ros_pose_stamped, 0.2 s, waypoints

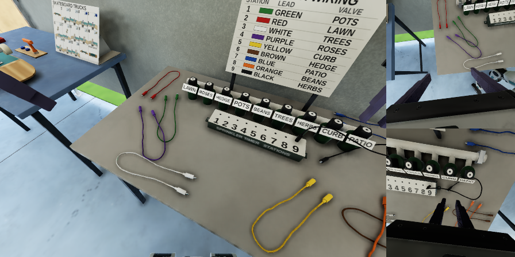R 430 -473 197, -15 9 -98, -46 -89 -1, 31. L 427 368 278, 31 -15 -94, -43 -90 0, 128. Base. Head 0 50. Camera 147 0 495, 64 0 -76, 0 -100 0
right_pose: {position: {x: 0.4303, y: -0.4725, z: 0.1975}, orientation: {x: -0.968, y: 0.234, z: 0.085, w: 0.024}}
right_gripper: {position: 0.0313}
left_pose: {position: {x: 0.4272, y: 0.3680, z: 0.2778}, orientation: {x: 0.960, y: -0.219, z: 0.168, w: 0.039}}
left_gripper: {position: 0.1280}
base: {forward: 0.0000, left: 0.0000, turn_left: 0.000}
head: {pan: 0.002, tilt: 0.870}

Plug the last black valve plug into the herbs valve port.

right_pose: {position: {x: 0.4321, y: -0.4829, z: 0.1661}, orientation: {x: -0.928, y: 0.340, z: 0.140, w: 0.055}}
left_pose: {position: {x: 0.4273, y: 0.3681, z: 0.2778}, orientation: {x: 0.960, y: -0.219, z: 0.168, w: 0.039}}
head: {pan: 0.005, tilt: 0.868}
